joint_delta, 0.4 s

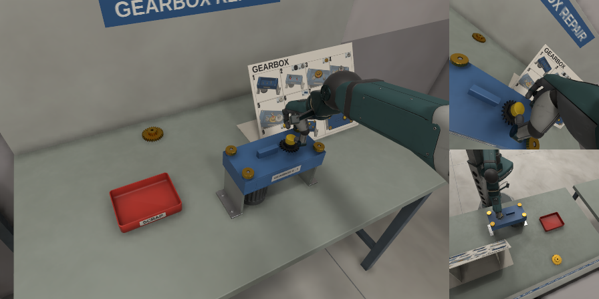R joints 47 19 89 35 0, 482 -437 187, 0 0 -100, 68 -73 0, 26, tips 16 18 106, 17 75 108, 6 44 74. Torso joints 480. Base. Camera 364 178 699, 33 -64 -69, -88 -48 3

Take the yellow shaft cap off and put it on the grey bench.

R499501529469501501t500500500i500501499m500500500
